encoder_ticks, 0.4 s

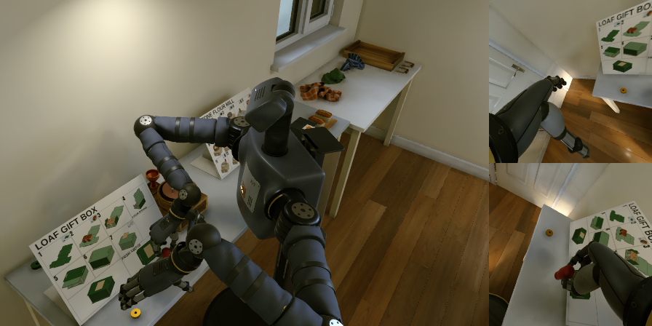R joints 91 24 -109 132 41 -81 101, 394 -15 922, -1 -1 -100, 96 26 -1, 14, tips 15 26 124, 16 65 125, 7 45 63, -10 43 56, -22 41 51. L joints 99 76 -72 126 83 -82 41, 455 284 1138, 0 0 -100, -98 18 0, 96, tips 15 28 114, 21 -121 114, 4 -122 115, -13 -122 112, -29 -118 91. Torso joints 701. Base. Camera 496 837 1954, -31 -73 -61, -94 34 7
3083,2325,806,3551,2514,1124,3201,14,15,26,124,16,65,125,7,45,63,-10,43,56,-22,41,51,3172,2910,1229,3481,2996,1118,2511,96,15,28,114,21,-121,114,4,-122,115,-13,-122,112,-29,-118,91,701,0,0,2048

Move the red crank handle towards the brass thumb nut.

3021,2310,749,3513,2420,1145,3225,0,16,38,121,17,54,122,7,44,63,-10,42,56,-21,41,51,3173,2910,1229,3481,2998,1117,2511,96,15,27,114,21,-122,114,4,-122,115,-13,-122,112,-29,-118,92,699,0,0,2048
